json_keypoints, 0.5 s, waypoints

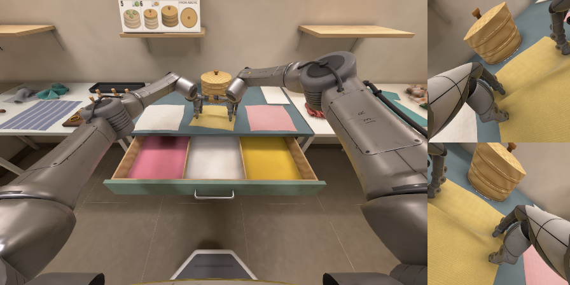R 834 -97 819, 3 -1 -100, 99 -16 3, 47, tips 12 10 134, 25 60 135, 7 85 139, -11 61 131. L 859 88 819, 4 0 -100, -99 11 -4, 48, tips 12 -9 134, 25 -60 135, 7 -87 139, -11 -61 131. Base. Head 0 46. Camera 136 0 1307, 69 0 -72, 0 -100 0
{"right": {"points": [830.8, -96.5, 939.4, 800.9, -91.9, 818.5, 866.7, -102.9, 820.3], "thumb": [11.9, 9.9, 134.2], "index": [25.1, 60.4, 135.2], "middle": [7.4, 85.4, 139.4], "ring": [-11.1, 60.9, 131.2]}, "left": {"points": [854.5, 88.4, 938.5, 825.3, 91.8, 817.2, 892.9, 84.1, 819.9], "thumb": [11.8, -9.2, 133.8], "index": [25.2, -59.9, 135.4], "middle": [7.2, -87.2, 138.9], "ring": [-11.0, -60.9, 131.2]}, "base": [0.0, 0.0, 0.000], "head": [0.000, 0.800]}

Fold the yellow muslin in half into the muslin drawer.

{"right": {"points": [853.6, -99.9, 944.5, 826.7, -95.4, 824.3, 882.6, -104.7, 824.8], "thumb": [11.6, 10.1, 134.2], "index": [25.1, 60.2, 135.1], "middle": [6.4, 64.2, 136.4], "ring": [-10.9, 60.5, 131.1]}, "left": {"points": [876.9, 85.2, 941.3, 849.2, 88.0, 820.9, 908.1, 81.4, 821.8], "thumb": [11.7, -9.7, 133.6], "index": [24.7, -60.6, 135.2], "middle": [7.2, -68.5, 137.1]}, "base": [-0.2, 0.0, 0.000]}
